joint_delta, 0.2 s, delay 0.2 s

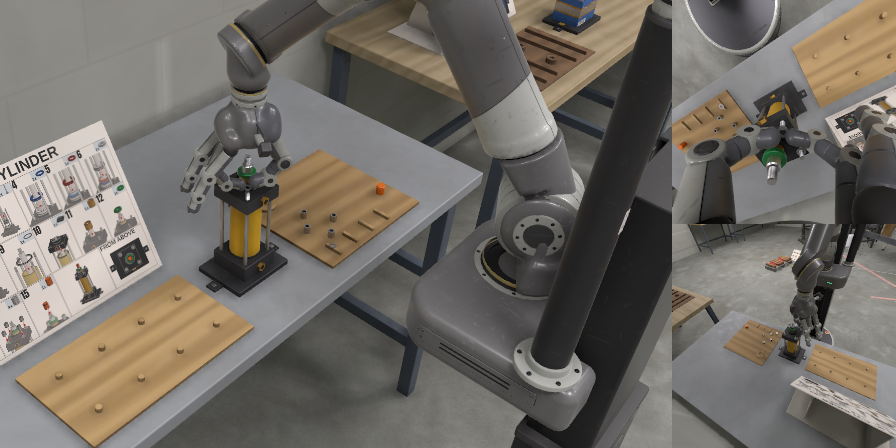R joints -25 26 -22 110 -2 55 -75, 561 64 219, -1 -1 -100, 54 84 -1, 6, tips 0 -17 157, 30 100 174, 0 12 159, -30 100 174. Torso joints 830. Base. Camera -253 967 1101, 44 -65 -62, -78 -62 10

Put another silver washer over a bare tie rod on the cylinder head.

R502501502502504493499494t500502499m500496498r500500500
